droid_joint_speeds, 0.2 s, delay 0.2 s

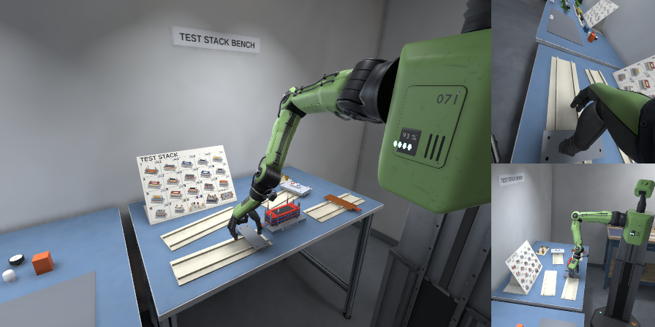R joints -62 82 114 -30 97, 257 -414 62, -15 8 -99, 95 -26 -16, 69, tips 15 5 125, 24 89 125, 6 89 126, -10 40 66. Torso joints 829. Base. Camera 474 227 559, -29 -90 -32, -95 31 1

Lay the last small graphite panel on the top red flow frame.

[-0.03, -0.05, -0.56, 1.18, -0.77, 0.28, 0.000, 0.000, 0.000, 0.000, 0.000, 0.000, 0.000, 0.000, 0.000, 0.000, 0.000, 0.000, 0.000, 0.000, 0.000, 0.00]
